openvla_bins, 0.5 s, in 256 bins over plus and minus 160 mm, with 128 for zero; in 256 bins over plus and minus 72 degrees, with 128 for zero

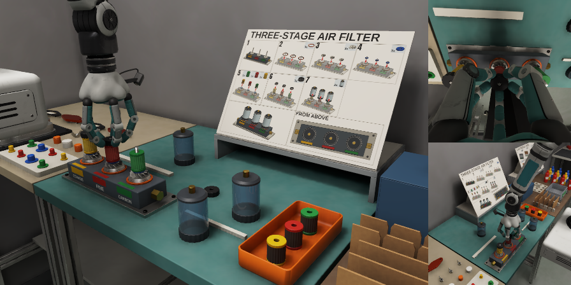R -231 -10 842, 3 94 33, -3 33 -94, 34, tips 0 -25 145, 23 -8 146, 15 20 146, -15 20 146, -24 -9 146. Base. Camera 391, -3 -94 -33

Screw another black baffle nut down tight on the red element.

128 128 128 126 35 95 65 128 127 128 130 127 128 128 129 128 127 129 128 127 128 128 128 128 128
